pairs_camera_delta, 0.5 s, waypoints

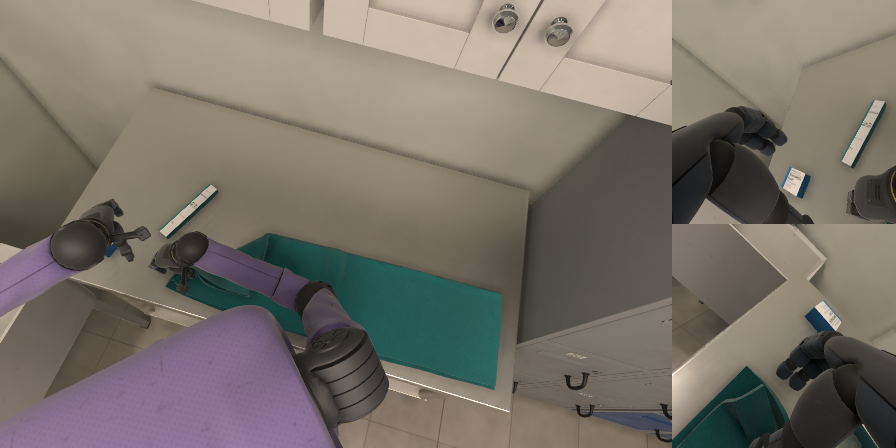R -406 119 1023, -1 44 90, -96 -25 11, 58, tips 17 3 105, 26 76 106, 7 76 106. L -427 20 794, -7 42 91, 49 81 -34, 83, tips 17 11 104, 26 -92 107, 7 -92 107. Camera 1034, 7 -42 -91

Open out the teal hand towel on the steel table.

R: position x=-8 y=-3 z=+1 rotation rx=+0.0 ry=-0.1 rz=+0.0 grip=-3 thumb thumb_x=+0 thumb_y=+2 thumb_z=+0 index index_x=+0 index_y=+0 index_z=+0 middle middle_x=+0 middle_y=+0 middle_z=-1 | L: position x=+0 y=+0 z=+0 rotation rx=+0.1 ry=+0.0 rz=+0.0
